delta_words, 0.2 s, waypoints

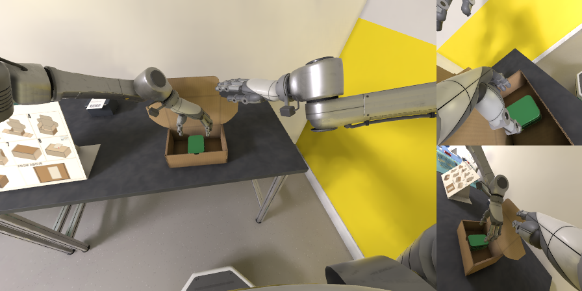R 75 336 435, -23 95 21, -72 -31 62, 40, tips 30 104 102, 29 155 104, 5 166 110, -19 156 105. L -93 469 484, 0 100 0, -99 0 -12, 87, tips 10 0 134, 25 -102 136, 7 -103 136, -12 -104 132. Base. Camera 1453, 0 75 67, 100 0 0

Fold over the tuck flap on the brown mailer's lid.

R right 0 open 1t500500500i500500500m500500500r500500499 L left 8 up 9 near 1 tipaway 1 ccw 2 tipright 1 open 1t500500500i500500500m500500500r500500500 B500500500
